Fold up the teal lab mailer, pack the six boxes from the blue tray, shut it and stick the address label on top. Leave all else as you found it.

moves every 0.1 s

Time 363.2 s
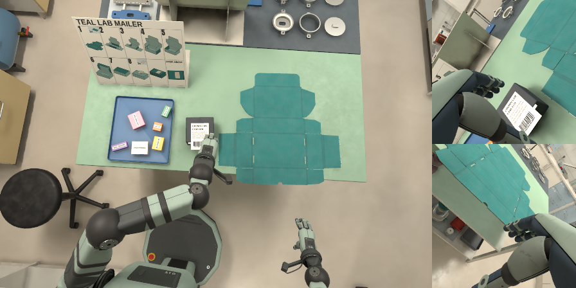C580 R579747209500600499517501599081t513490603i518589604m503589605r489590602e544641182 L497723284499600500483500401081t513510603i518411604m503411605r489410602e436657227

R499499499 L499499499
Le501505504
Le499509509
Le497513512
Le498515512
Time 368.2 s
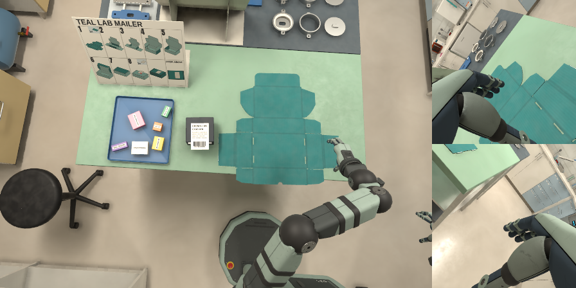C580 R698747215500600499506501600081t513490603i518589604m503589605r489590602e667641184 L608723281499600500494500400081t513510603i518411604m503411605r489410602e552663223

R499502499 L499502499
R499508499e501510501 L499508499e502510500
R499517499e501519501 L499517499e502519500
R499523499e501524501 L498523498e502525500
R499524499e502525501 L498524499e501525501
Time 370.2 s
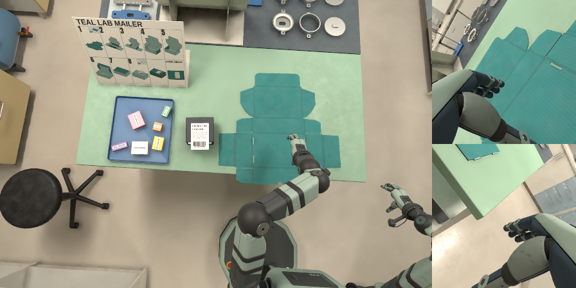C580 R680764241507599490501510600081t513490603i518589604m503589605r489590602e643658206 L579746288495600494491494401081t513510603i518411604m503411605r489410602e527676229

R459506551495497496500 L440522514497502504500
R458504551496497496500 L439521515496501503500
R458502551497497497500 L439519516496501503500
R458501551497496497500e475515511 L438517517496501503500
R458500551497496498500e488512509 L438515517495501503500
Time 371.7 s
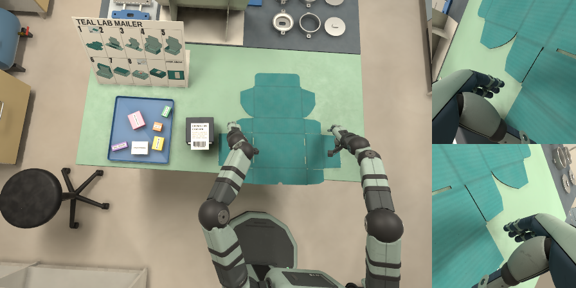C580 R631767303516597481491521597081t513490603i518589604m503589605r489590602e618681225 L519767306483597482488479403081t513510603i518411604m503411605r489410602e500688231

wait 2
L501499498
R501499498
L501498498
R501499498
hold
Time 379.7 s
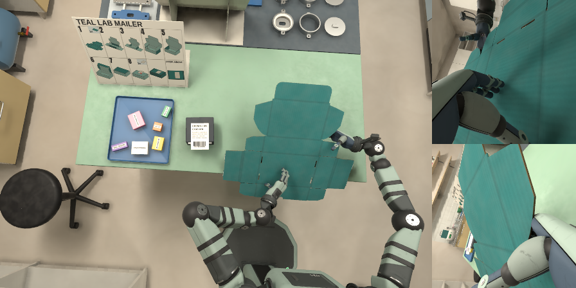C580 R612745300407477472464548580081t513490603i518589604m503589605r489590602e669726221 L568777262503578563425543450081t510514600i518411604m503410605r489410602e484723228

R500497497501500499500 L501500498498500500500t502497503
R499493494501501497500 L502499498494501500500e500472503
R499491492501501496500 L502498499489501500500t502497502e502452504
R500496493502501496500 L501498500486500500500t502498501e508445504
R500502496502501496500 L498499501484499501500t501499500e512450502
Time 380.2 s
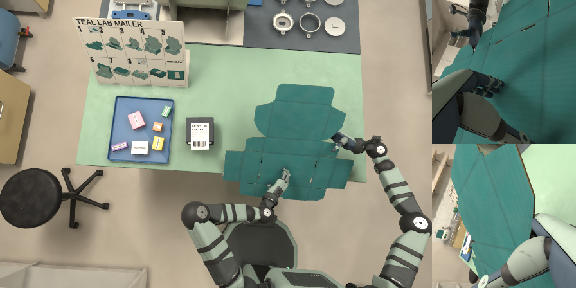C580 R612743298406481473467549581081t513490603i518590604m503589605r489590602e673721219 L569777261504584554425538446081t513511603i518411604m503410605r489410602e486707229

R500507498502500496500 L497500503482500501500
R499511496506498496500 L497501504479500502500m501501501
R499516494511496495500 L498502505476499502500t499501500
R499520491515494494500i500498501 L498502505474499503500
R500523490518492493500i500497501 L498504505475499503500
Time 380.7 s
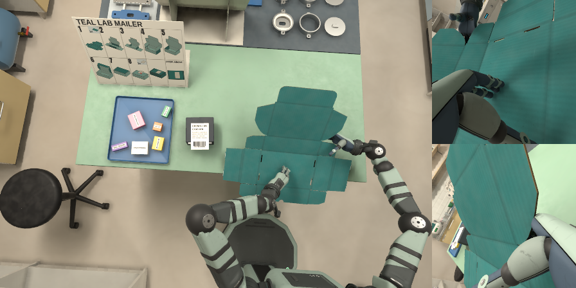C580 R613751295406494468468539586081t513490603i518591603m503589605r489590602e672722220 L569775262503598520424515436081t513511603i518411604m505410604r489410602e491691228

R498521490518491494500i500496501 L498505505478500503500m498501502
R498519490518491494500 L497507503481500502500
R499514487522488492500i500495502 L498506501488500502500m497501502
R499508483528484489500 L498506499
R499503482531482486500i500493503 Lm496501501
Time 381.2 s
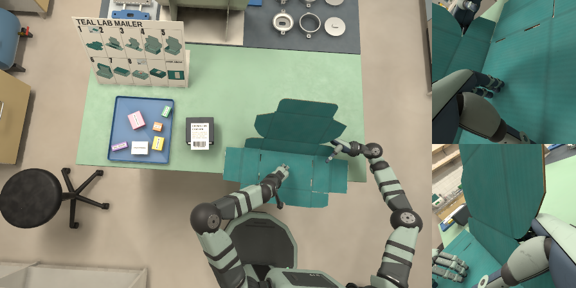C580 R614760290414522453455511588081t513490603i518592603m503589605r489590602e668725222 L569776263501600496424498435081t513511603i518411604m505411606r489410602e494689229

R499502481531482486500
R499501479530483487500i501494502 L498505498498500501500
R499502477528484489500 Lm498499500
R499502477522487492500
R499503480516490495500e496480501 Lm499498500
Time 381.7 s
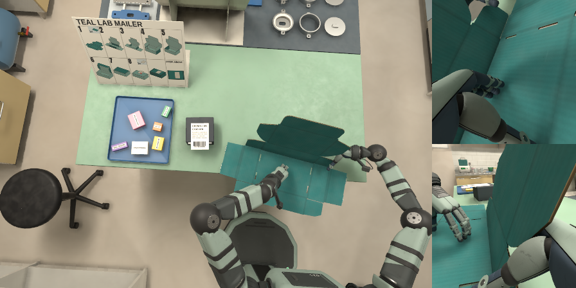C580 R614763280437563454432483571081t513490603i517589604m503589605r489590602e668711223 L569776263500600496425498434081t513511603i518411604m502412606r489410602e494689229

R499502488508494497500e495491502 Lm499497500
Ri502497501
Lm499497500
R498500500498500500500 Lm499496500
R498498509490504503500
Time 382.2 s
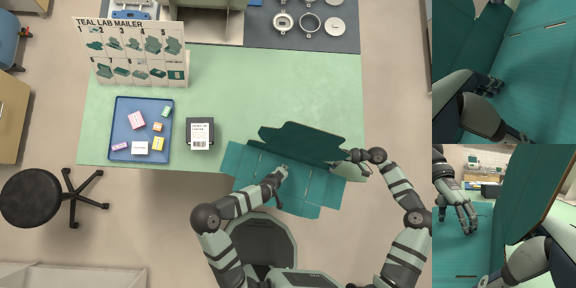C580 R615764278441568456428480567081t513489603i517589604m503589605r489590602e667708224 L569776263500600496425498434081t513511603i518411604m503412605r489410602e494688229

R498496518481510506500
R498497522474515510500 Lm500495500
R498496521469517513500i501500500 L500504499
R498495517467519514500i500501499
R498493516467519513500i499503499 Lm502498500
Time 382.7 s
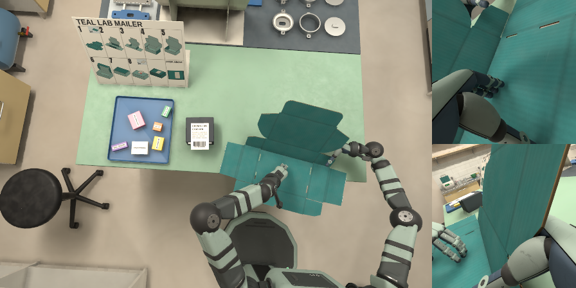C580 R613761288419532450449504586081t512489603i518586605m503589605r489590602e667724223 L568776263500600496425498434081t513511603i518411604m502408605r489410602e494688229

R497492516466519513500i499503499 Lm502499500
R498492517467517512500 Lm502500500
R499493517470515510500 Lm502502501
R499494515476511508500 Lm502503501
R499496509486507505500 Lm502505501
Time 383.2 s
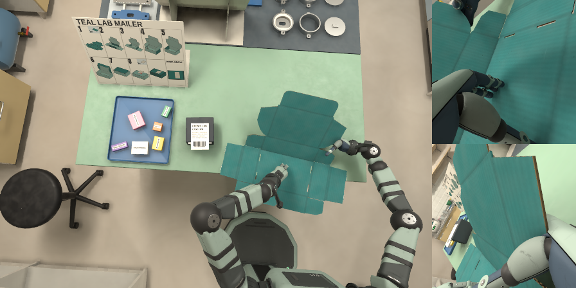C580 R612757297405490470469544584081t512489603i517589604m503589605r489590602e669727221 L569776263500600496425497434081t513511603i518411604m503406604r489410602e494689229

Lm502506501
Lm502506501
Lm502507502
R501499498501500498500 Lm501507502
R506499495504500494500t501501500 Lm501507502
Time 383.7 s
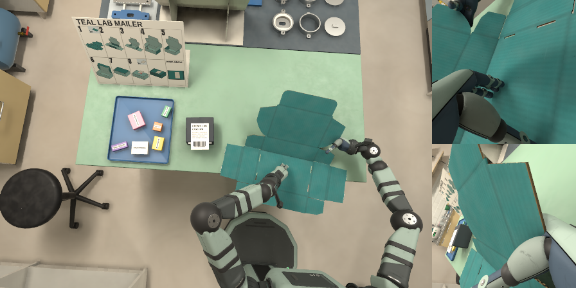C580 R612756298405488473470547583081t512489603i517589604m503589605r489590602e669727221 L569776263500600496425497434081t513510603i518411604m504408605r489410602e494688229

R514498491506500490500 Lm501508502
R521498487509500486500
R526499484511500483500t499499500
R528500484511500482500 Lm500507501
R528500484511500482500 L499502497
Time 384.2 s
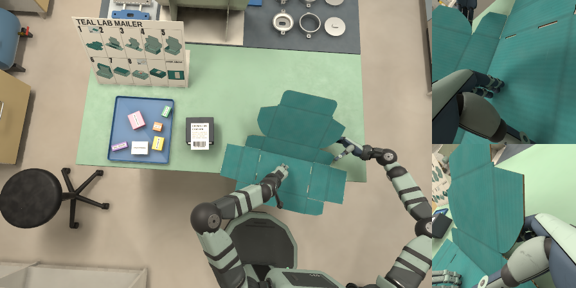C580 R625757292405519474483538591081t513489603i517589604m503589605r489590602e678711216 L569776263500600496425498434081t513511603i518411604m505411605r489410602e494688229

R528500484511500482500 L499492497
R528501484513498482500 L500484499499504501500m499504501
R529502483520492482500i501500500 L505487507501517500500m499499500
R530505482526485481500 L508497515502531499500m499495499
R530507484528482481500 L510504519502538499500e513515512
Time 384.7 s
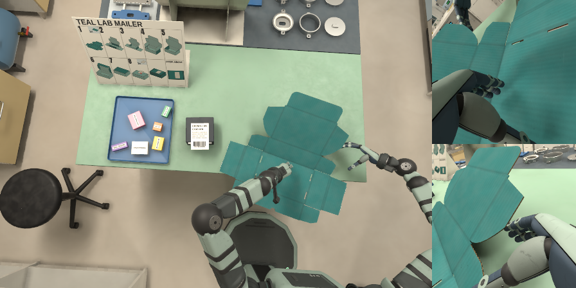C580 R639760284419553476481516597081t512489603i518589604m503589605r489590602e683697208 L570772266499600496412497453081t513511603i518411604m504414606r489410602e495687229

R528507486528481481500 L510504520502538499500
R524506490527482479500 L509503517502534499500
R517506494525483476500 L506504512502528499500m500499500
R507507501522485471500 L503512505502516499500
R498508508519487468500 L500517501
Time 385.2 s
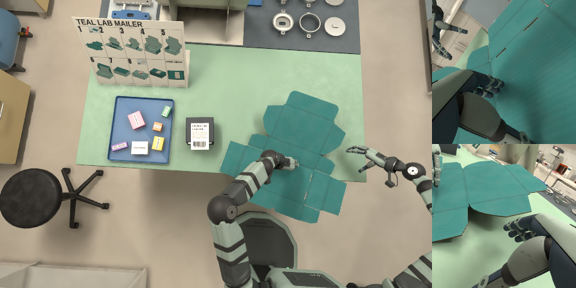C580 R652766282462592490449487585081t512489603i518589604m503589605r489590602e679687208 L575776274500600500400500505081t513511603i518411604m503410605r489410602e505692234

R493507511518488467500 L498513499
R489509510516489469500 L497508499
R476513508507491478500i499500500
R465515503498494489500
R470513489496496496500 Lm499502502
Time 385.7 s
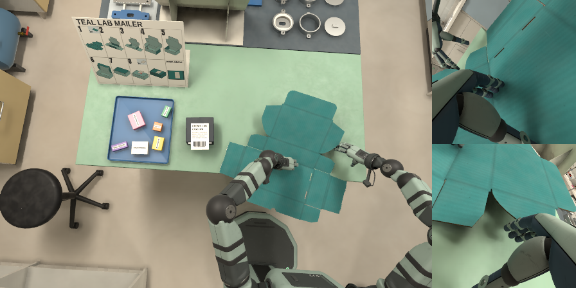C580 R642772285500600500433500574081t512489603i517589604m502587606r489590602e659676217 L575777275502600501400502505081t514511603i518411604m503410604r489410602e505694235

R481508476m501502500
R489505469500499500500
R491503470500499500500
R489495474 Lt499499500m501502501
R484488477
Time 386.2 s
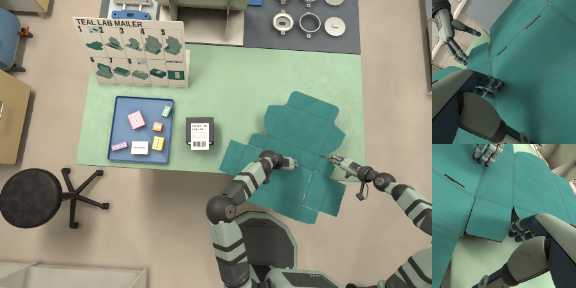C580 R636772272500600501432500573081t512489603i513590603m503590605r489590602e656670213 L575777274502600501400502505081t512511603i518411604m506411605r489410602e505694235

R477485480i503498501
R472486483i504498501
R468489487i506498501 Lt500498501
R465493492499498500500i507498501 Lm497499501
R462499497501498498500 Lt501498501m496498501r498499500
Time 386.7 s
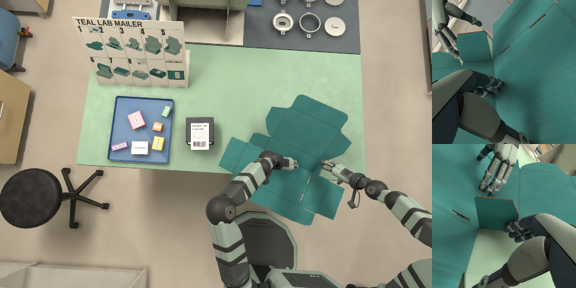C580 R622766267500600501432499574081t512490603i518587604m502588606r489590602e648662209 L575777274502600501400502505081t512511603i518411604m505412605r491410602e505694235

R464501501503498496500i505500500
R465505503504499494500i501501500 Lm496498501
R468508504505499494500i500502500 Lm496499501
R474510505505500495500i498502500
R481510506504500496500m501502499 Lt502500500m495499501r501500500
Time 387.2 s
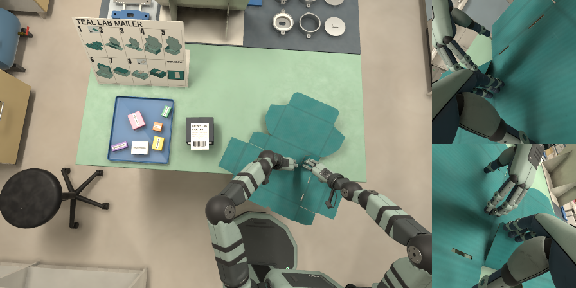C580 R606769269510599509431500573081t512489603i519589604m503589605r489590602e632661212 L575777274502600501400502506081t512509604i518411604m504410606r489410602e505694235

R490507505503500498500i498500500
Ri499500500 Lt502501500
Rm500501500 Lm496500500
R504499497498500501500 Lm496500500
R514496487493501506500
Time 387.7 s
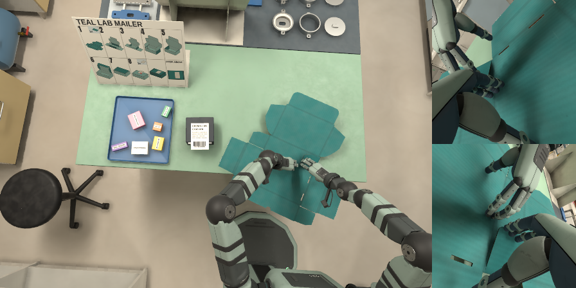C580 R605770269510599509431500573081t512489603i518589604m504591605r489590602e630663213 L575777274502600501400502506081t512510603i518411604m503410605r490410602e505694235

R523494475489502511500m499500500
R523499464492501509500 Lt502501499
R522505459m499500501 Lm497501501
R528504463m500499501
R533500471m500499500 Lt502500500
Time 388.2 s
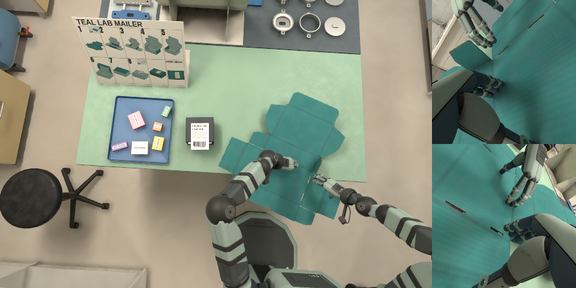C580 R618770250500600500432500574081t512490603i518589604m503590606r489590602e646659207 L575777274502600501400502506081t513511602i518411604m503409605r490410602e505694235

R524498484 Lt502499500
Lt501498501
Lt501497501m498501501
Lt500496501
Lt500496501
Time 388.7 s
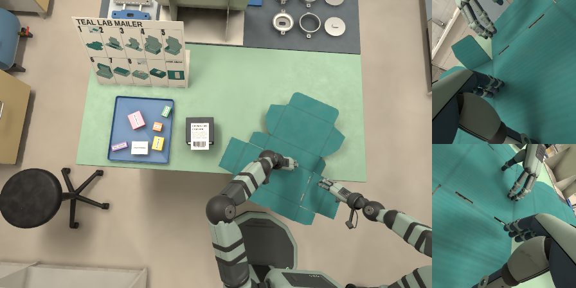C580 R622770248500600500432500574081t512490603i518589604m503590605r489590602e650658204 L575777274502600501400502505081t514510603i518411604m503409605r490410602e505694235

Lt499495501
R502501501 Lt499495501m498502501
Lt499495501
R502501501 L499508499499499502500t499495501m499503502
Lt499496501
Lt498497500
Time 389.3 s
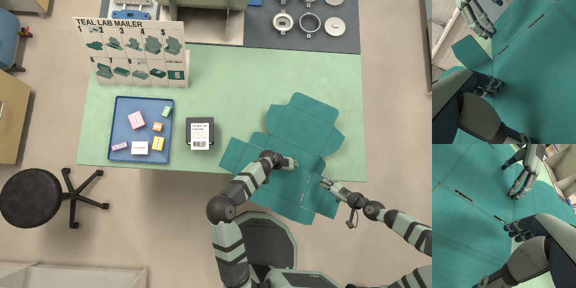C580 R623770248500600500432500574081t512490603i518589604m503590605r489590602e651659205 L575777274502600501400502505081t514508603i518411604m503409605r490410602e505694235

Lm499504501
hold
L499508499
hold
Lt497496501
Lm499504502
hold
Lm500504502
hold
hold
Lm499505501
hold
hold
Lt497496500
hold
Lm500505501
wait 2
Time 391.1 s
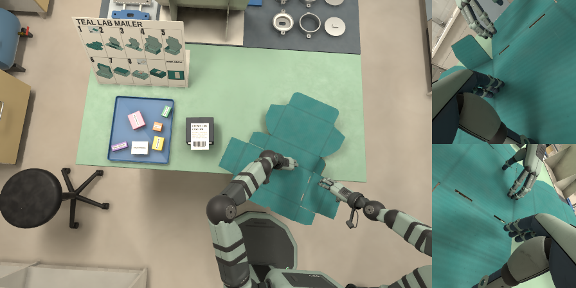C580 R623770248500600500432500574081t512490603i518589604m503590605r489590602e651659205 L575777274502600501400502505081t513508603i518411604m503410605r490410602e505694235

hold
Lt498497501
hold
Lm500505502
hold
hold
Lm499505502
hold
hold
hold
Lt499497500
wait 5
Lm499506502
hold
hold
Lm500506501
hold
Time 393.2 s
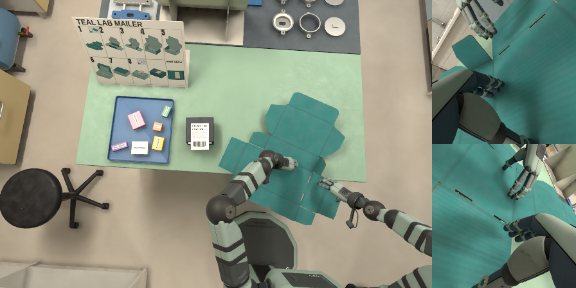C580 R623770248500600500432500574081t512490603i518589604m503590605r489590602e651659205 L575777274502600501400502505081t513508603i518411604m503410606r490410602e505694235

Lt500497501
hold
Lm499506501
hold
hold
Lt500497501
Lm499505502
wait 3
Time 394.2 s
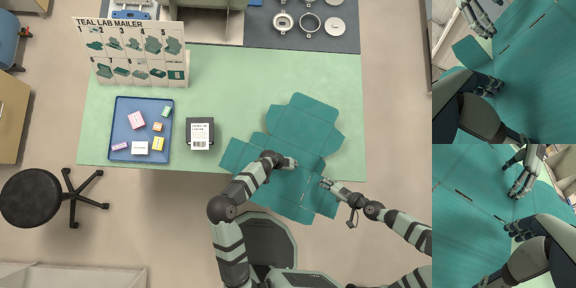C580 R623770248500600500432500574081t512490603i518589604m503590605r489590602e651659205 L575777274502600501400502505081t513508603i518411604m503411605r490410602e505694235

R502500505500498500500 L498507500499497502500
R504499511500496500500 L498507502499494502500
R506499517500494500500 L498506505499492502500
R507500521500492500500 L498505507499490502500
R507501523500491500500 L499505508499489502500
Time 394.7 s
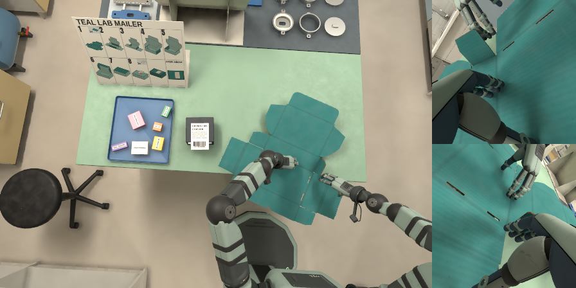C580 R625770254500600500427500568081t512490603i518589604m503590605r489590602e652661207 L575776276502600500400502497081t513507603i518411604m505411605r490410602e505694235

R507500523500491500500 L499505508499489502500
R506499522500491500500 L499505507499490502500m497504501
R505499522500491500500 L498505506499490502500
R505500522500491500500 L498505506500489502500t501499500m496504501
R504500522500491500500 L498505506500489502500m496503501
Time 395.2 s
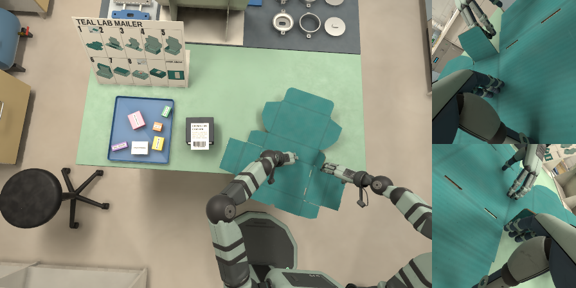C580 R629770266500600500416500555081t512490603i518589604m503590605r489590602e654667212 L576776280502600501402502481081t512507603i518411604m504412605r490410602e505695235

R504500523500491500500 L499505507499489502500t502499500
R503499522500492500500 L499505506499490501500
R503499518500493500500 L498505505499491501500t502499500m497502501
R502500513501495500500 L498505503499493502500
R500500507 L498505501499495502500t502501500
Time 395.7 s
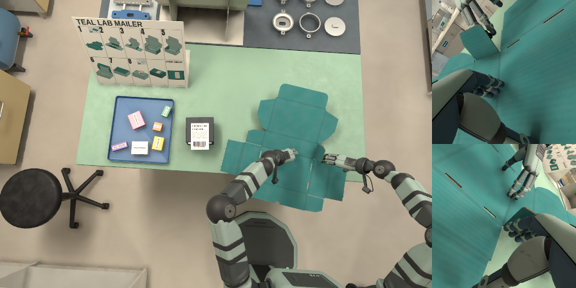C580 R631770276500600500410501543081t512490603i518589604m503590605r489590602e655675217 L577776283502600501405502469081t513506603i518411604m503412606r490410602e505695235

Lm498501501
R500499500500500500500 Lt500502501m498500501
R500500499 Lt499503501
Lm499499501
Lt499503499m499499500
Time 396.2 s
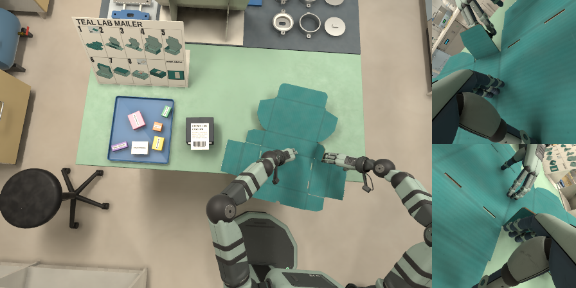C580 R631770277500600500409500542081t512490603i518589604m503590605r489590602e655675218 L577776283502600501406502467081t513509604i518411604m503412606r490410602e505695235

R499500492500501501500 L497502499
R498499475501503503500 L497496497m499498500
R498498461503504505500 L497492495499505501500
R498497455503505505500 L498493491500516500500e501501501
R497497454503505505500 L498498489501526499500m501500500
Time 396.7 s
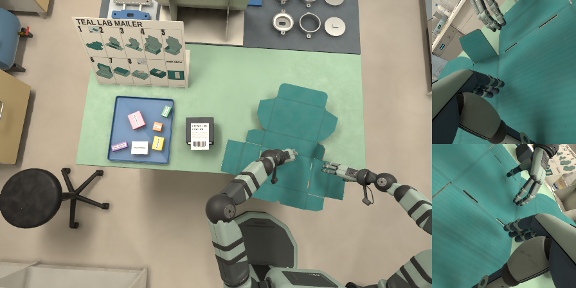C580 R630770264495600503412494547081t512490603i518589604m503590605r489590602e658668211 L576775282501600500403501476081t513511603i518411604m502410606r490410602e505694235

R497498455503505505500 L498502489500530499500
R497499456503505506500 L498505492500525499500
R498499457502504506500 L499509495500513499500
R498498464502503504500 L500511498t500499500
R498498480501502502500
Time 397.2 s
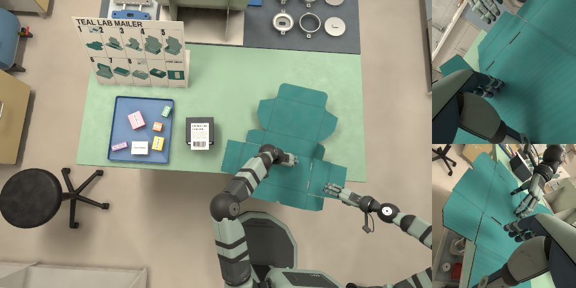C580 R628769243486599509417483554081t512490603i518589604m503590605r489590602e666663201 L575777279503600500401503509081t513512603i518411604m503411605r490410602e508696236

hold
Lt500498501m501500500
hold
Lt500497501
Lt499496501m500499500
R499499499
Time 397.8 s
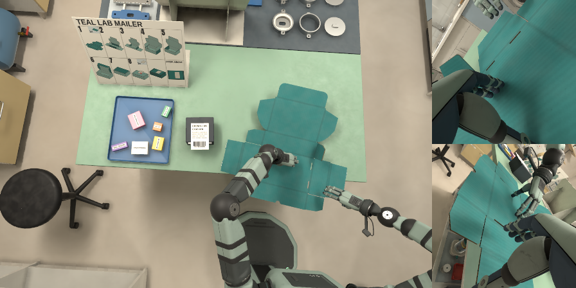C580 R628769241485598509418483554081t512490603i518589604m503590605r489590602e667664200 L576777279503600500400503509081t513512603i518411604m503411605r490410602e508696236

Lt499496501
hold
R499500500 Lt499495501
hold
Lm500499501
Lt499494501
Lm500500501
Lt499494501
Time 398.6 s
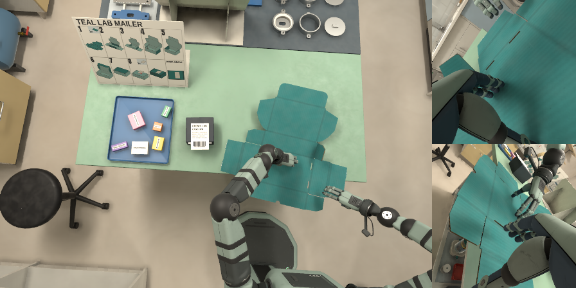C580 R628769241486599509418483554081t512490603i518589604m503590605r489590602e666663200 L575777279503600500400503509081t513511603i518411604m504409605r490410602e508696236

Lt499493502
Lt499493501m500501501
Lt499494501m500502501
hold
R502500502500499500500 L500507498499498500500t498495501
R506500507500496500500 L500507497499496500500t498495500
R509500514500492500500 L500506497499492500500
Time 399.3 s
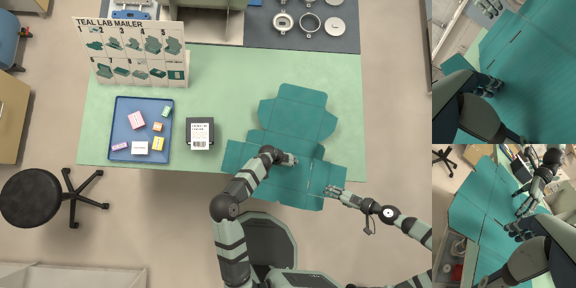C580 R629769242485599509416483552081t512490603i518589604m503590605r489590602e667664201 L575777279503600500400503507081t511511602i518411604m504409605r490410602e508696236

R512499520500489500500 L501506498499489500500
R512499520500489500500 L501506498500488500500t502496501m499503500
R510500517500491500500 L500506498500490500500t504497501m498503500
R506500511500494500500 L499506497499493500500t506497501
L499506497t508497502
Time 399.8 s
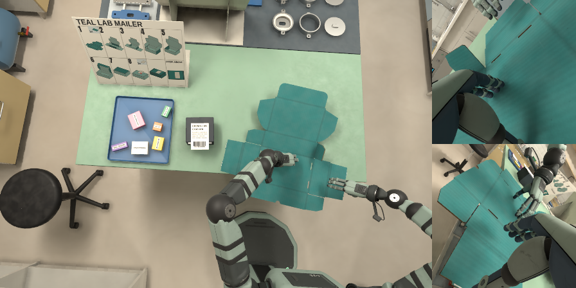C580 R634769251484599506409483538081t512490603i518589604m503590605r489590602e668668205 L576777278502600501400502492081t507510602i518411604m504410605r490410602e505695235

L498506498499497500500t509497501m498503501
L498506498t510497501m497502501
Lt510497501
R500500500 Lt510497501
hold
Lt510498501
hold
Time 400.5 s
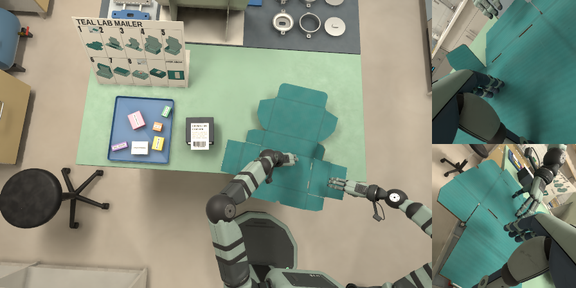C580 R634769251484598506409483537081t512490603i518589604m503590605r489590602e668669205 L576777279502600501400502491081t512509602i518411604m503410605r490410602e505695235

hold
hold
Lm500502501
hold
Lt505497501
hold
hold
Lt504497501
hold
Lt503497500
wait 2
Lm500502500
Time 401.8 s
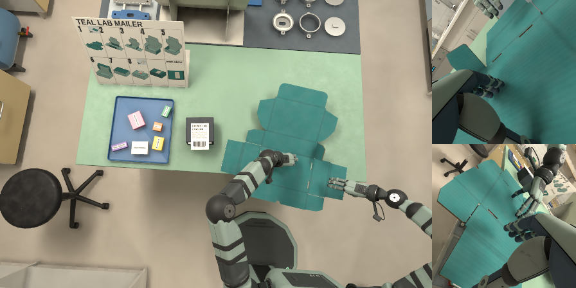C580 R634769251484598506409483537081t512490603i518589604m503590605r489590602e668669205 L576777278502600501400503491081t514509602i518411604m503410605r490410602e505695235

Lt503497501
Lt502497501
Lm501502501
hold
hold
Lt501497501
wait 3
Lt500497500
hold
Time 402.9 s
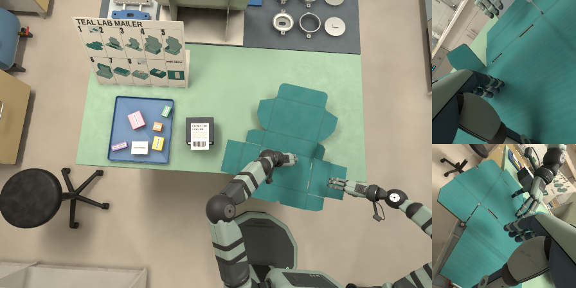C580 R634769251484598506409483537081t512490603i518589604m503590605r489590602e668669205 L576777278502600501401502490081t514510603i518411604m503410605r490410602e505695235

Lm501502500
R500499498
R502500488500498498500 L499505498499500502500t500497501
R504502474499497495500 L499503498499500505500
R507503461498495493500 L499501497499499506500t499497501
R509503454497494492500 L499500497499499507500t499502501
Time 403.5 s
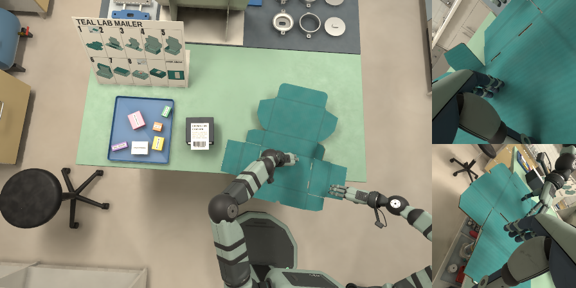C580 R636769242489599504407488534081t512490603i518589604m503590605r489590602e666664202 L576776279498600500401498490081t514507603i518411604m503410604r490410602e507693235

R509505454497494491500 Lt499503500m501503502
R508509459497495492500 L499502498499500503500t499503500
R505519476498496495500
R503527493
R502521508 Lm501504501
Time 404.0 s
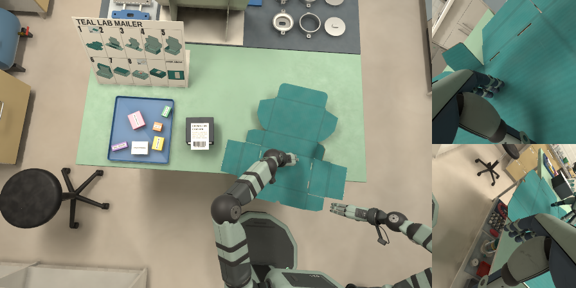C580 R640777226500600500404500526081t512490603i518589604m503590605r489590602e664664203 L576776278494600500401495490081t513510603i518411604m503409605r490410602e509692235

R503508514
R505500514500498500500
R507499512500496500500
R510499512500494500500
R512499514500493499500
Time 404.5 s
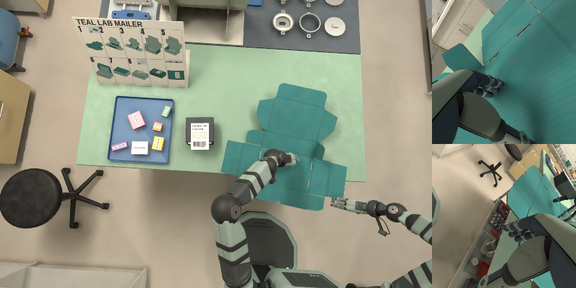C580 R644779233500600500402500521081t512490603i518589604m503590605r490590602e665668206 L576776278495600500401495490081t513510603i518411604m503411605r490410602e509692235

R512500516500492499500
R511500516500492500500
R509499513500494500500r498500500
R506499508501496500500
R502499499501498500500 L497507498500499497500
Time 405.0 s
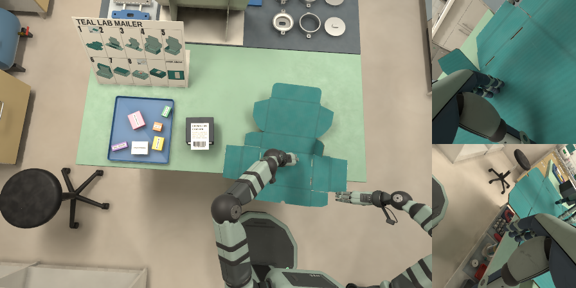C580 R649779240500600500400500509081t512490603i518589604m503590605r490590602e666671209 L576776278495600500401495490081t513510603i518411604m503411605r490410602e509692235

R498500489 L496510498500499492500m501502501
R497500489 L496509498500500494500m500501500
L497507498
Rr501500500 Lm500501500
L498506498499499501500m500500501
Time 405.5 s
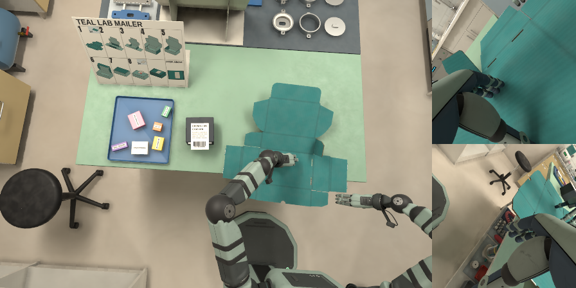C580 R649779237500600500400500508081t512490603i518589604m503590605r489590602e665670208 L576777278503600501400503491081t512511603i518411604m504412605r490410602e505695235

Lt501500500
Lm500499501
hold
R497501492500502502500 L498507498m500499500
R494504477501506507500 L498508498
